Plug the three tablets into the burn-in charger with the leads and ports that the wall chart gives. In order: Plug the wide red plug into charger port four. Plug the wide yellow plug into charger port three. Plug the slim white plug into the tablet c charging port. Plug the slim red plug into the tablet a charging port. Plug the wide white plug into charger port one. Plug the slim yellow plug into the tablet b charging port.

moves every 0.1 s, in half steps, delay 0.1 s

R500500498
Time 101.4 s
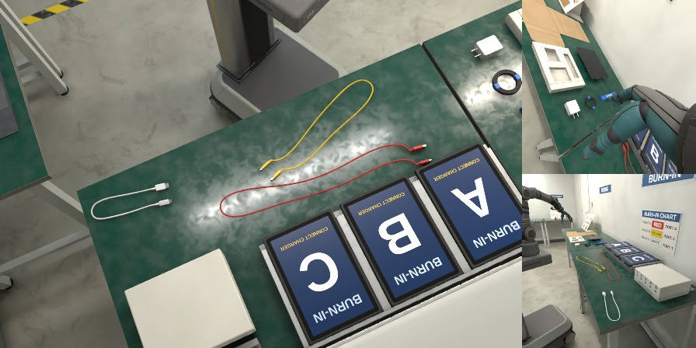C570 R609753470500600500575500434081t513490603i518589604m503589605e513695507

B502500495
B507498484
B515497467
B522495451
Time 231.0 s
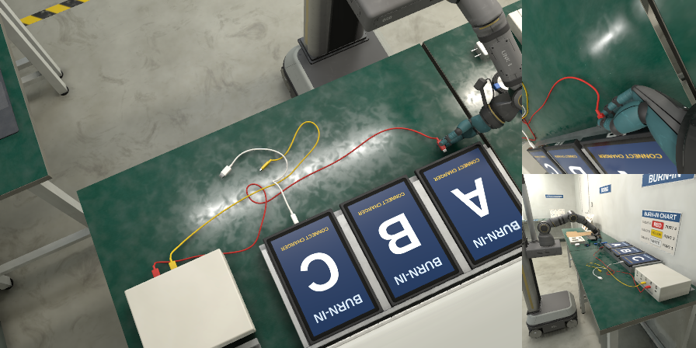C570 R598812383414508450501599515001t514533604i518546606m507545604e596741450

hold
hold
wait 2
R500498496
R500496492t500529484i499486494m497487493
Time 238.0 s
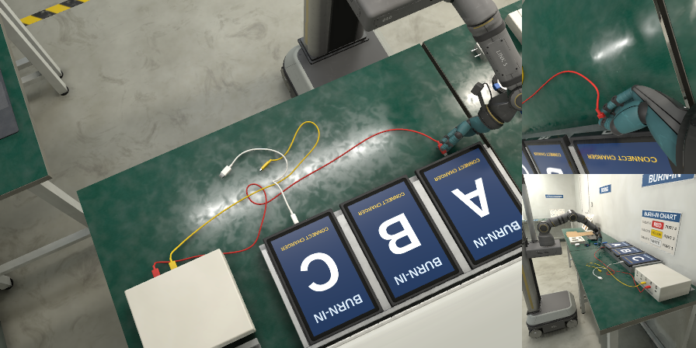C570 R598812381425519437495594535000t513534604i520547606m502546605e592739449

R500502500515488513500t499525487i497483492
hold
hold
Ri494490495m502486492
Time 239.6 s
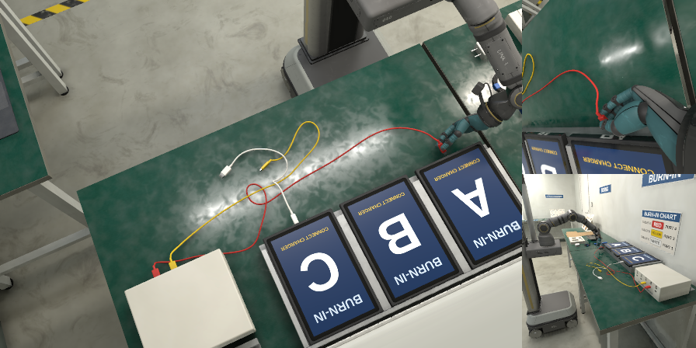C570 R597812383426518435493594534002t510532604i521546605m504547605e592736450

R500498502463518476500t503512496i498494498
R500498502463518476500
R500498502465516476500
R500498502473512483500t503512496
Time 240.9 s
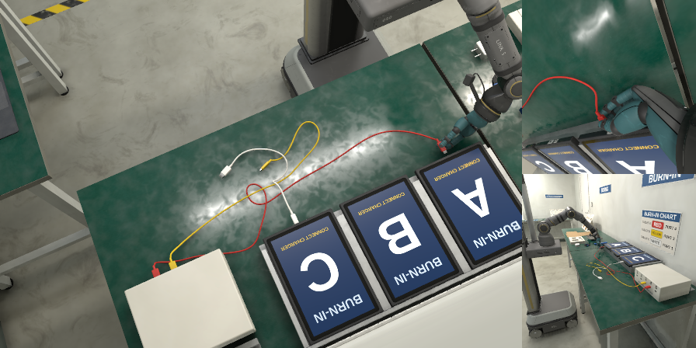C570 R597812383419510442512599500002t512532605i520546605m505547605e592732452

Rm500494497
hold
hold
R500500494502500504500
R500502492506500506500
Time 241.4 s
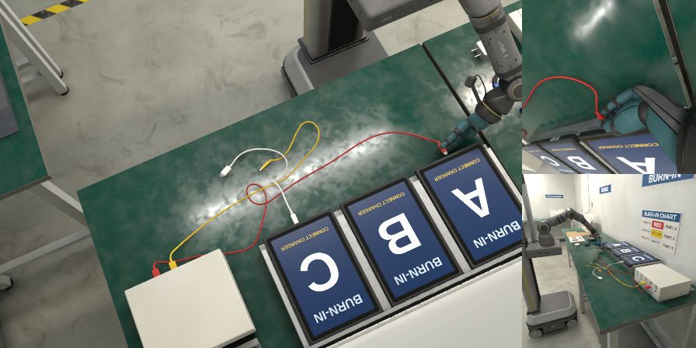C570 R598812382419508442511599497002t512531605i520546606m505546605e593733452

R503502488
R503502488504500504500
R503500490
hold
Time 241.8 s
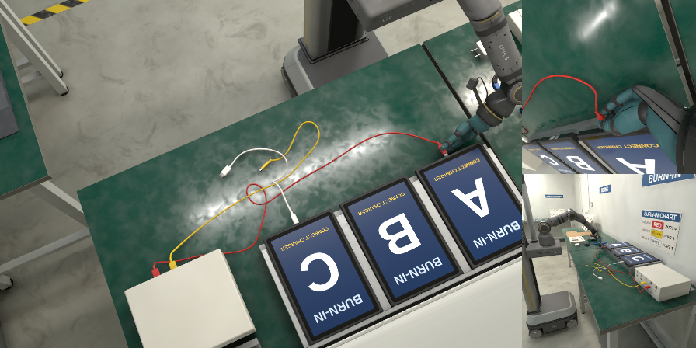C570 R598813381418507442508600500002t513531605i520546606m505546605e594736451

hold
hold
hold
R502496494t501519492i498490496m499491496
R505494490t502526487i497486494m499488493
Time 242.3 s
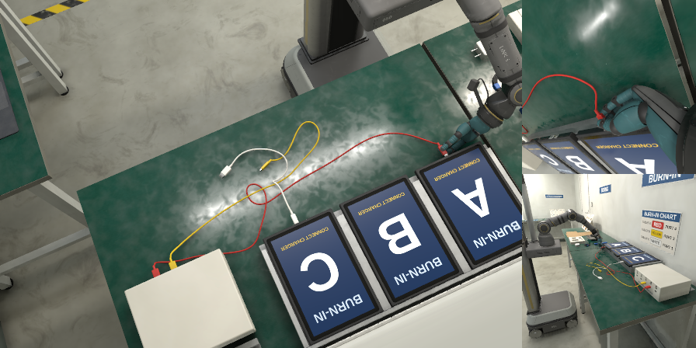C570 R598813380418506442508600500002t514532605i520546606m505546605e594736451

R507494484t502527487
R509494478m499487493
hold
R507498482m498486492
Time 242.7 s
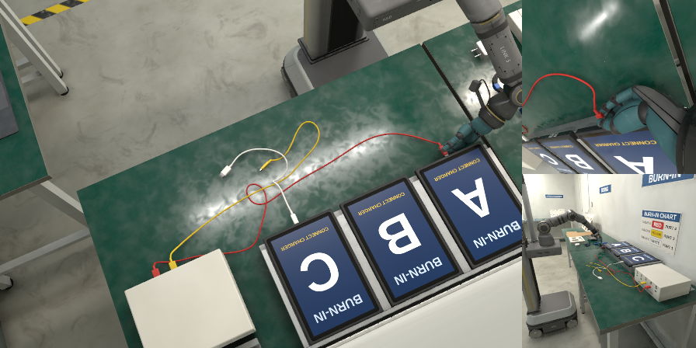C570 R599812379418507443508600501001t515532604i523546606m502546605e595737451

Rt502527486m502488494
hold
hold
hold
R500496496
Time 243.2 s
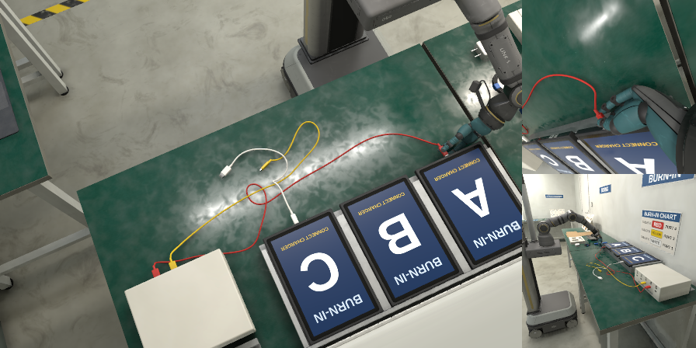C570 R599812379418507443507600501001t515532604i523546606m502545604e595738451

R496498508
R493498510
hold
hold
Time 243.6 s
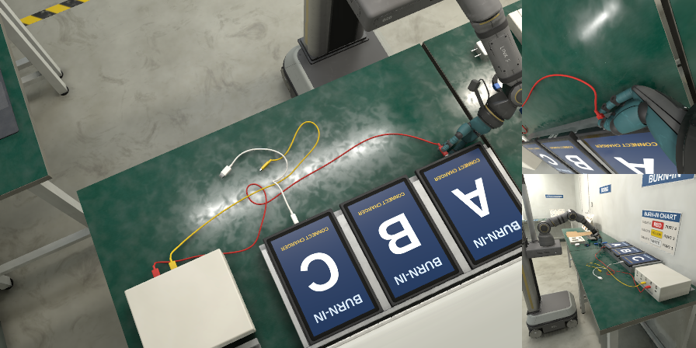C570 R598812380419506442508600500001t513532604i523545605m501546605e594736451

Rt503525488i494488495m503488494
Rt504527486i494487494m503487493
hold
Ri497485493
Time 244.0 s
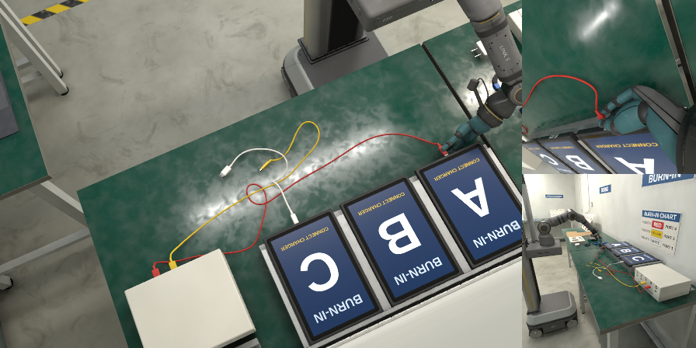C570 R598812380419506442508600500001t513533604i519546606m507546605e594735451

Rm497486492
hold
Rt505527486i496488494m497486491
R500498498
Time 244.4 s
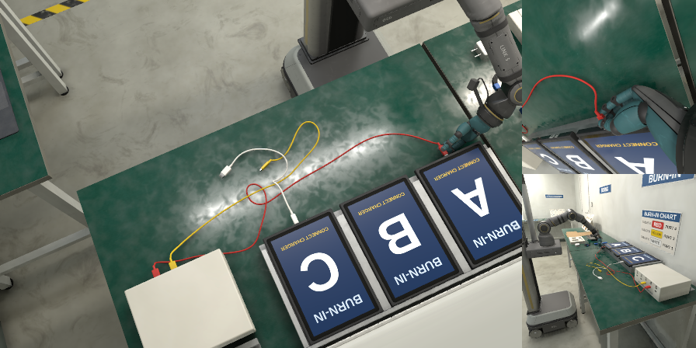C570 R598812380419506442508600500001t512532604i522545605m505546605e594735451

R504494494
R509492488m501487493
R511492483
R509494482
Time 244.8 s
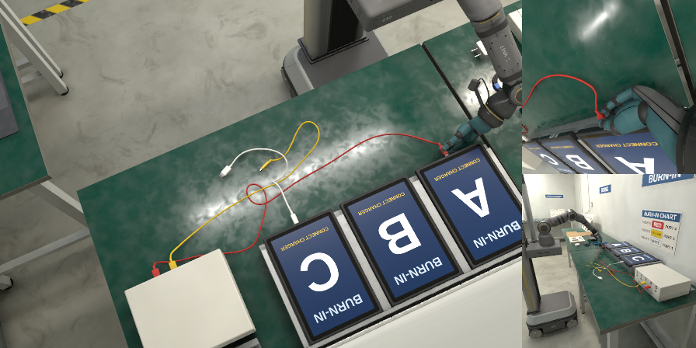C570 R599812380418507443508600500001t514533604i521546605m506547605e594736451

Rt504526487m498484491
hold
Rm497483489
hold
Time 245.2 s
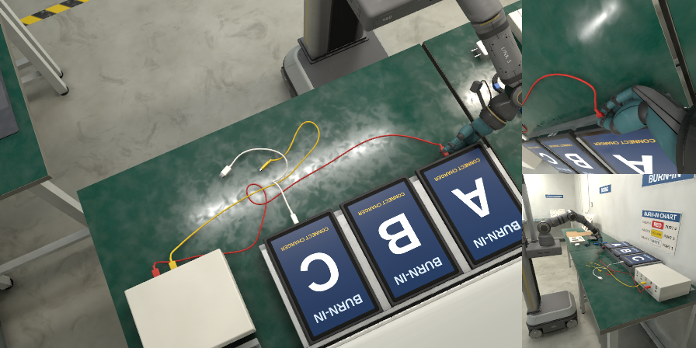C570 R599812379418507443508600500001t516534604i522547606m507547605e595737451

hold
R500500498
R498502504t503519491i497490496m499488493
Rt501507498i499497499m500496498
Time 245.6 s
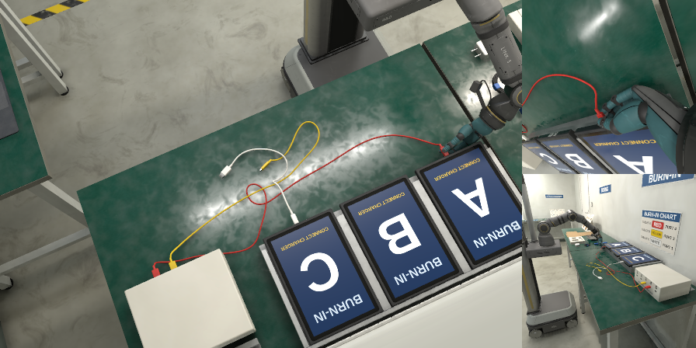C570 R599812379418507443508600500001t515534604i522547606m506547605e595737451

R498500504t500499500i500501500m500501500
Rt500499500i500501500
Rt500499500i500502500m499502500
Rt501498500i500502500m500502500
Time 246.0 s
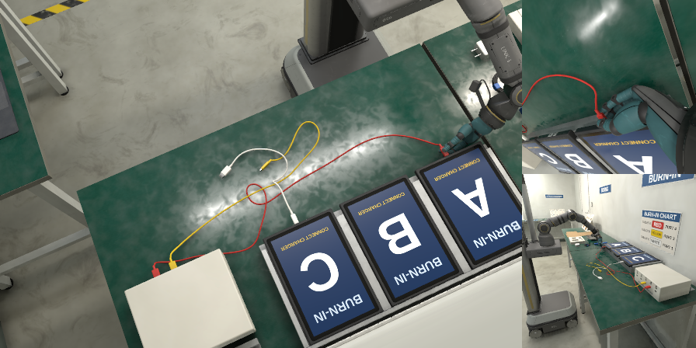C570 R599812379419506442508600500006t514531604i522549606m505550606e595736451

Rt500494500i500506500m500505500
Rt499490500i499508500m500508500
Rt498492500i499506500m500506500
hold
Ri499501500
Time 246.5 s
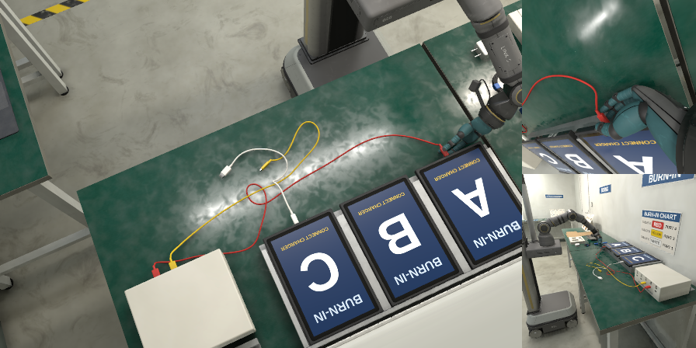C570 R599812379419506442508600500021t514523604i521556606m506557606e595736451

hold
R500498502
R509496513
R521492525
R528484536
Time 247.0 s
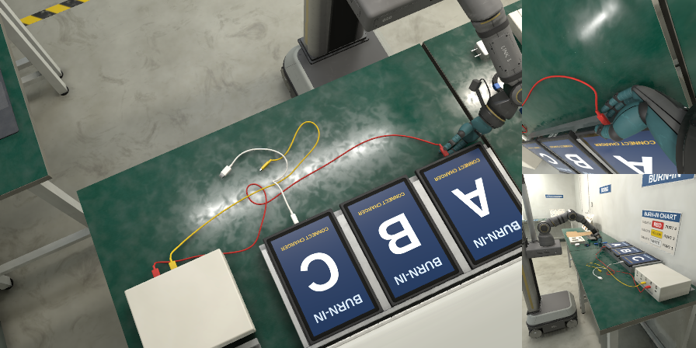C570 R600812381419506442508600500022t513522604i520557606m506557606e595736452

R528474542
R516454539
R504434534e485446523
R494418530e475438527
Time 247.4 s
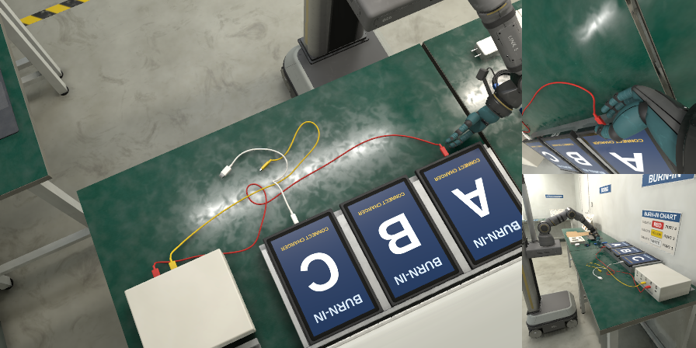C570 R603806386419506442508600500022t513522604i520557606m506557606e595730455

R489414527
R491432520
hold
hold
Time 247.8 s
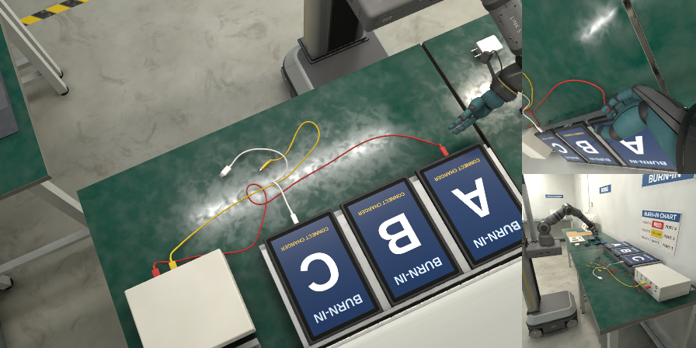C570 R602796390419506442508600500022t513522604i520557606m506557606e592722458

hold
hold
hold
B500499500
B500495500
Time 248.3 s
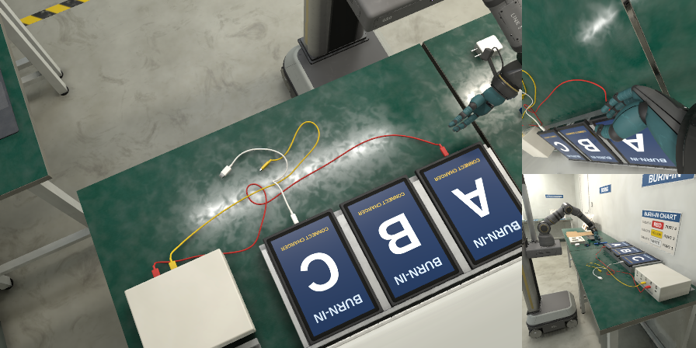C570 R602795390419506442508600500022t513522604i520557606m506557606e592722459

B500489500
B499482500
B499475500
B499469500
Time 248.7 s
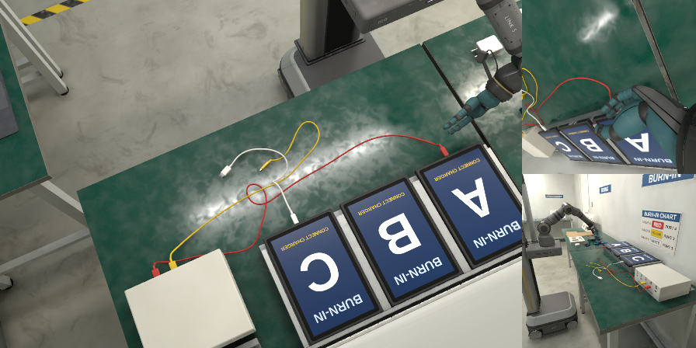C570 R596795388419506442508600500022t513522604i520557606m506557606e586722456

B499463500
B498457500
B498451500
B498447500
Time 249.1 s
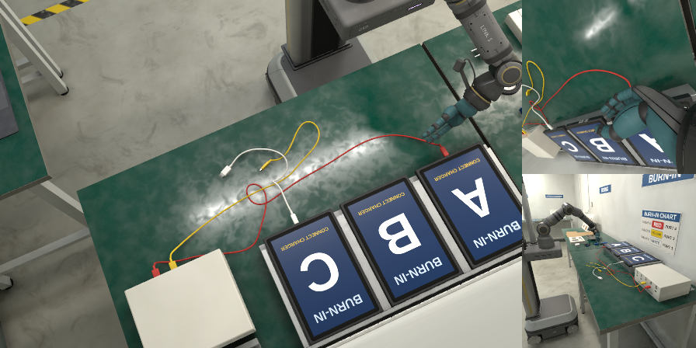C570 R581795382419506442508600500022t513522604i520557606m506557606e570722450

B499442500
B498438500
B498433500
B497430500
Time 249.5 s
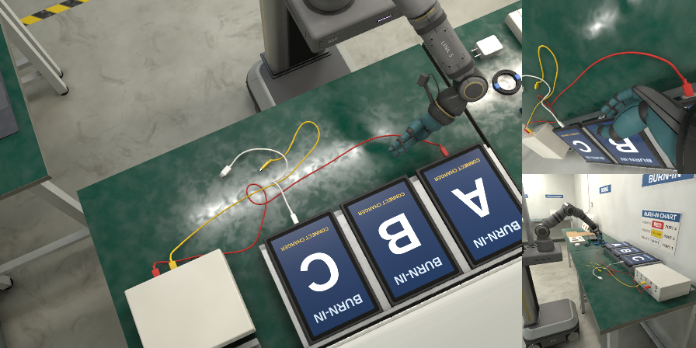C570 R558795373419506442508600500022t513522604i520557606m506557606e548722441

B498427500
B498425500
B498422500
B497421500
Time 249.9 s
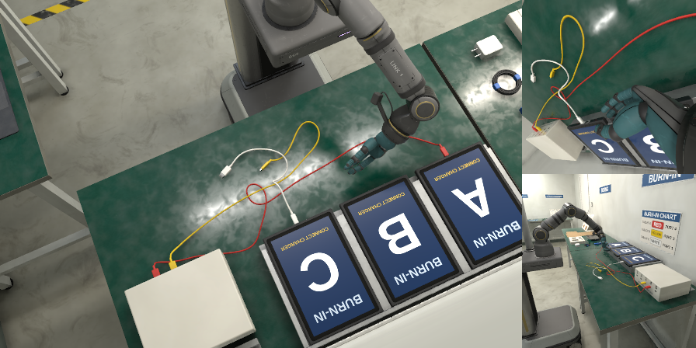C570 R531795361419506442508600500022t513522604i520557606m506557606e520722430

B497420500
B497420500
B497419500
B497420500
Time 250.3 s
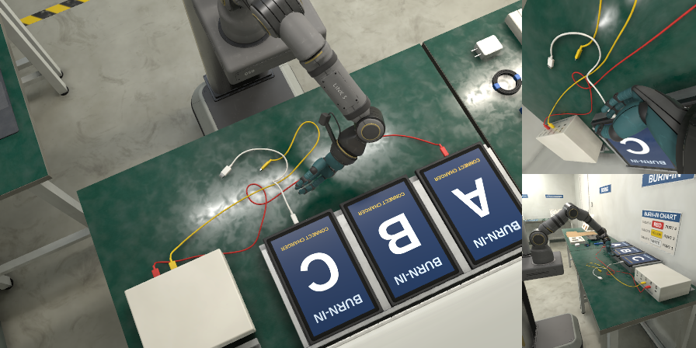C570 R501795350419506442508600500022t513522604i520557606m506557606e490722418

B498421500
B498423500
B498425500
B497428500
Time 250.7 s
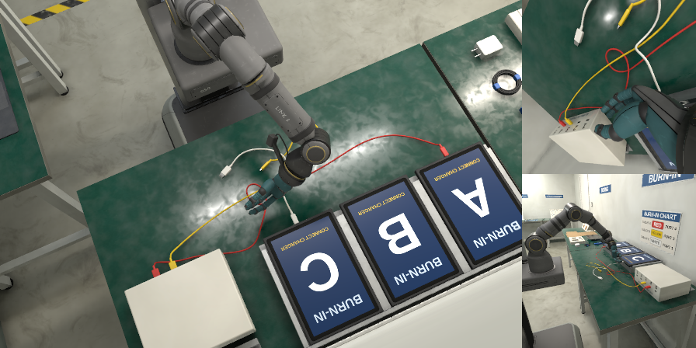C570 R472795338419506442508600500022t513522604i520557606m506557606e462722407

B498432500
B498435500
B498439500
B498444500
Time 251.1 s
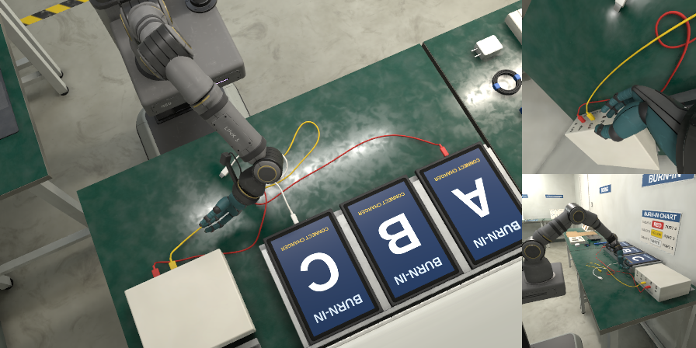C570 R447795328419506442508600500022t513522604i520557606m506557606e437722397

B498449500
B499454500
B499459500
B499465500
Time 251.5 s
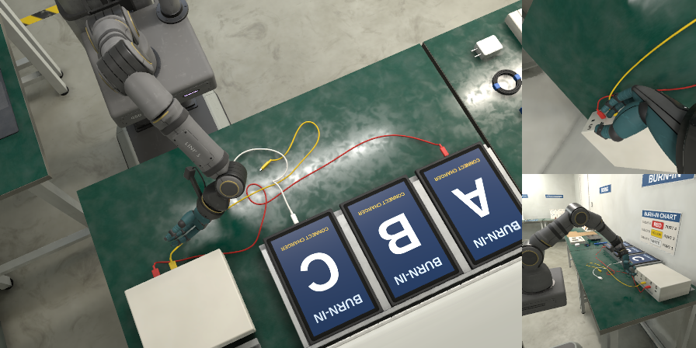C570 R430795321419507442508600500022t513522604i520557606m506557606e420722390

B499471500
B499478500
B499484500
B499491500
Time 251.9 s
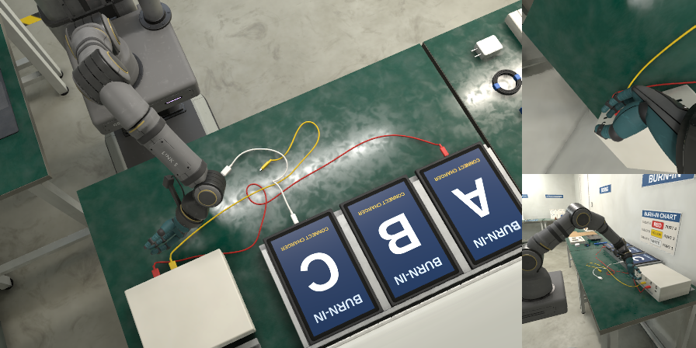C570 R421795318419507442508600500022t513522604i520557606m506557606e411722387

hold
hold
hold
hold
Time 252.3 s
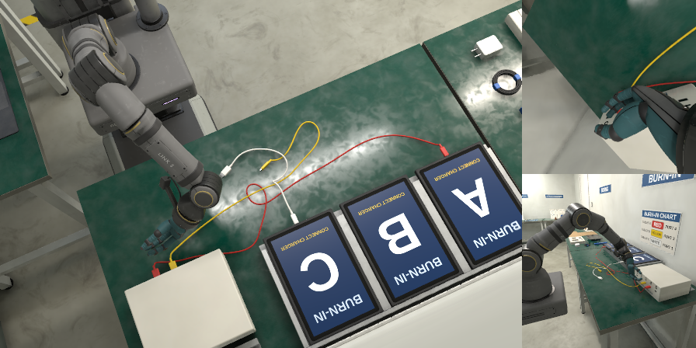C570 R420795318419506442508600500022t513522604i520557606m506557606e410722386

hold
Rt500498501i500503501m500498499
Rt499489502i498513502m499488491
Rt499478501i496524500m499481476
Rt500472499i494527498m499481466
Rt500477497i494521496m501492468
